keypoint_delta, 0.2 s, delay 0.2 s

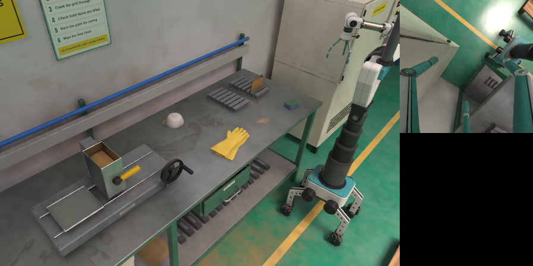R 1073 1021 2208, 0 100 0, -63 0 -77, 160, tips 0 -87 200, 75 43 200, -75 43 200. Base. Camera 1250, 1 63 78, 100 -1 0

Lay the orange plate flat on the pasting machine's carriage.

R394501473448497501551502510t500518500i485492500m514492500 B500500500
